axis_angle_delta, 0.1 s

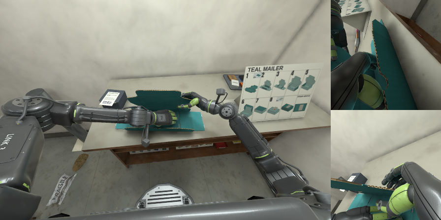R 494 -101 951, 2 95 -32, 100 -2 0, 34, tips 15 23 125, 21 71 126, 4 71 126, -12 72 122, -30 73 109. L 458 -25 835, 51 -1 -86, -4 100 -3, 96, tips 15 13 122, 21 -105 124, 4 -106 126, -13 -107 122, -28 -104 102. Base. Head -4 49. Camera 98 -6 1351, 66 -4 -75, -7 -100 0

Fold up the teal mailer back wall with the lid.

right position: -0.5 0.2 -0.3; rotation: -0.63 -0.78 -0.01 1.7; gripper: 3.3; thumb: 0.0 0.0 0.0; index: 0.0 0.0 0.0; middle: 0.0 0.0 0.0; ring: 0.0 0.0 0.0; little: -0.2 -0.2 0.1
left position: -0.1 0.3 -1.3; rotation: 0.75 0.65 -0.09 1.1; gripper: 8.9; thumb: 0.8 -1.4 0.4; index: 0.5 1.4 0.4; middle: 0.0 0.0 0.0; ring: 0.0 0.0 0.0; little: 0.0 0.0 0.0
